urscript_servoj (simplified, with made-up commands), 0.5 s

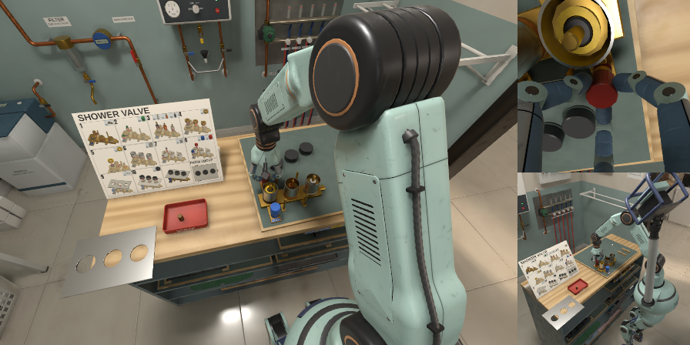R joints -4 26 105 -1 42 -36, 470 33 79, -1 0 -100, 76 65 -1, 26, tips 0 -22 146, 17 9 146, -19 11 146. Torso joints 285. Base. Head -17 52. Camera 44 188 669, 59 -18 -78, -30 -96 0
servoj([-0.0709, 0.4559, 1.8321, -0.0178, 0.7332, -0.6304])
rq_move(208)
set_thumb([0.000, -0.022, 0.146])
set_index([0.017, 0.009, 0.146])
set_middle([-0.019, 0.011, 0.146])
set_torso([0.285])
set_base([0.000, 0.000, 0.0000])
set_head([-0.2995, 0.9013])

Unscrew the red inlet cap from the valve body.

servoj([-0.0708, 0.4575, 1.8315, -0.0174, 0.7335, -0.6318])
rq_move(191)
set_thumb([0.000, -0.026, 0.146])
set_index([0.022, 0.012, 0.146])
set_middle([-0.024, 0.014, 0.146])
set_base([0.000, 0.000, -0.0001])
